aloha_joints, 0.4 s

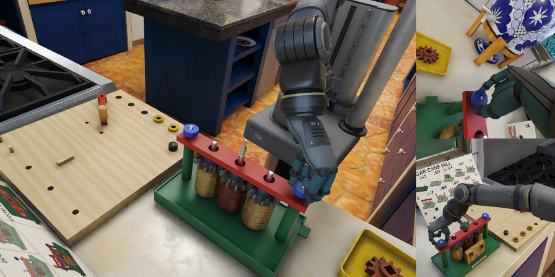R joints 1 16 20 90 23 48 -50, 504 204 163, 0 0 -100, 57 82 0, 12, tips 6 22 105, 18 55 106, 5 38 59. Torso joints 532. Base. Camera 846 267 471, -63 -48 -61, -67 74 11
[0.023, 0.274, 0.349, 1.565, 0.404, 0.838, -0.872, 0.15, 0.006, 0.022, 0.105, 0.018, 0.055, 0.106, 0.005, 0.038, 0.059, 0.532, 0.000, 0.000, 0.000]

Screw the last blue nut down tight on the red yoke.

[0.023, 0.272, 0.349, 1.567, 0.403, 0.838, -0.871, 0.17, 0.014, 0.018, 0.105, 0.012, 0.057, 0.105, 0.005, 0.038, 0.059, 0.532, 0.000, 0.000, 0.000]
